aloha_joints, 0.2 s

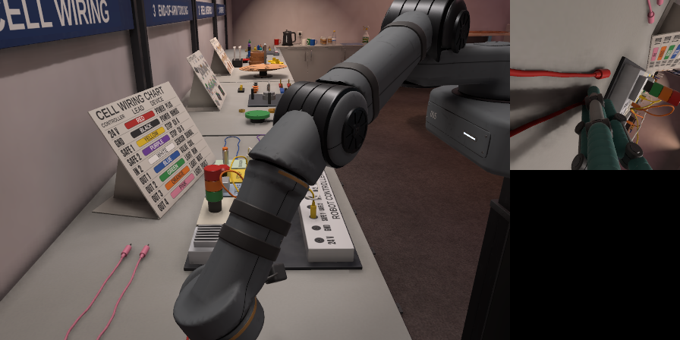R joints -9 -39 101 41 -71 99 -29, 553 111 20, 12 -81 -57, 90 -15 41, 16. Torso joints 860. Base. Camera 474 678 475, 1 -93 -37, -100 0 -2
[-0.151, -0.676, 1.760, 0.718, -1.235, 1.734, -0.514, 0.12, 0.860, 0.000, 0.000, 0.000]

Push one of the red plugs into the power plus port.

[-0.146, -0.678, 1.762, 0.716, -1.234, 1.725, -0.509, 0.07, 0.860, 0.000, 0.000, 0.000]
